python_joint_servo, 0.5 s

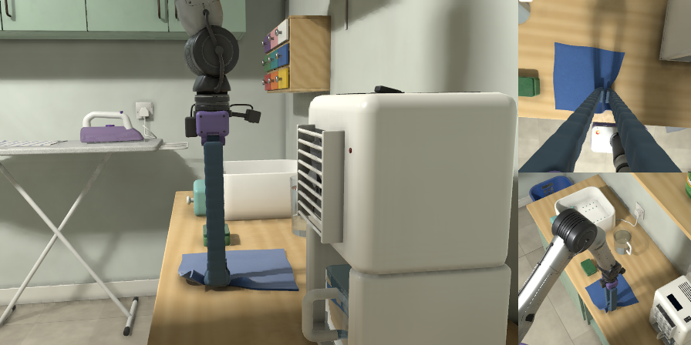R joints 75 49 117 1 14 -164, 187 -589 27, 1 0 -100, -100 5 -1, 3. Torso joints 205. Camera -682 -554 357, 98 -13 -16, -14 -99 -1
arm.servo_j([1.315, 0.853, 2.040, 0.025, 0.246, -2.857])
arm.gripper.move(0.003)
torso.move(0.205)

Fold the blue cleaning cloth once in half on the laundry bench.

arm.servo_j([1.232, 0.845, 1.994, -0.279, 0.365, -2.494])
arm.gripper.move(0.000)
